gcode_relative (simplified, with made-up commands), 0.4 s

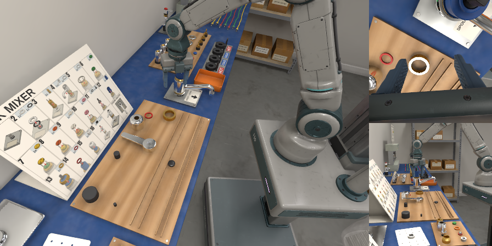R 496 -234 126, 0 0 -100, -96 -29 0, 69. Camera 499 431 641, -6 -66 -75, -100 -1 9

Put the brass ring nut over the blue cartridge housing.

G91 G1 X8.3 Y36.2 Z-29.4 A-0.1 B0.1 C15.2 S69.2
